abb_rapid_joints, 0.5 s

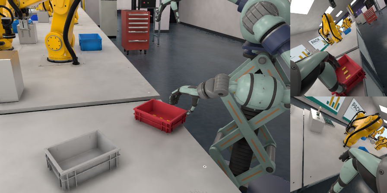R joints 111 7 -87 99 -106 93 -89, 496 89 419, 0 0 -100, 100 0 0, 96, tips 15 -12 123, 21 106 124, 4 106 125, -13 107 122. L joints -51 20 44 132 80 -48 -47, 271 410 110, 33 -6 -94, -89 30 -34, 56, tips 15 -11 124, 21 -83 126, 4 -83 125, -12 -84 122. Torso joints 380. Camera -2 1288 549, 42 -82 -40, -88 -47 3
T_ROB_R: MoveAbsJ [111.5,7.2,-87.2,99.1,-105.8,93.3,-88.9], vmax, fine, tool0;
T_ROB_R: g_MoveTo 96.0;
T_ROB_R: Set_thumb [14.9,-11.9,123.1];
T_ROB_R: Set_index [21.1,105.6,124.2];
T_ROB_R: Set_middle [3.9,106.2,125.3];
T_ROB_R: Set_ring [-12.6,106.7,121.6];
T_ROB_L: MoveAbsJ [-51.5,19.6,44.2,132.2,80.3,-47.8,-47.4], vmax, fine, tool0;
T_ROB_L: g_MoveTo 56.4;
T_ROB_L: Set_thumb [15.1,-11.3,124.4];
T_ROB_L: Set_index [21.0,-82.6,125.5];
T_ROB_L: Set_middle [4.2,-82.8,125.3];
T_ROB_L: Set_ring [-12.4,-83.5,121.6];
Set_torso [380.3];

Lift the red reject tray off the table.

T_ROB_L: MoveAbsJ [-50.8,19.2,42.4,129.9,80.5,-46.8,-49.9], vmax, fine, tool0;
T_ROB_L: g_MoveTo 48.2;
T_ROB_L: Set_thumb [15.1,-15.3,124.4];
T_ROB_L: Set_index [21.0,-77.6,125.6];
T_ROB_L: Set_middle [4.1,-77.8,125.3];
T_ROB_L: Set_ring [-12.4,-78.5,121.6];
